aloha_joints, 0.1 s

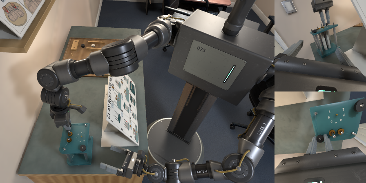R joints 105 -7 120 74 66 22 -111, 607 -402 173, 0 0 -100, 73 68 0, 24. L joints 58 4 -99 62 19 17 -144, 601 -182 121, 29 -96 0, -83 -25 -50, 110. Torso joints 778. Base. Camera 808 41 920, -56 -31 -77, -56 83 7
[1.004, 0.076, -1.728, 1.078, 0.329, 0.302, -2.513, 1.00, 1.837, -0.123, 2.103, 1.295, 1.154, 0.388, -1.934, 0.22, 0.778, 0.000, 0.000, 0.000]

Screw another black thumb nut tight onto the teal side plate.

[1.005, 0.077, -1.728, 1.079, 0.328, 0.301, -2.513, 1.00, 1.884, -0.100, 2.209, 1.325, 1.046, 0.447, -1.514, 0.00, 0.778, 0.000, 0.000, 0.000]
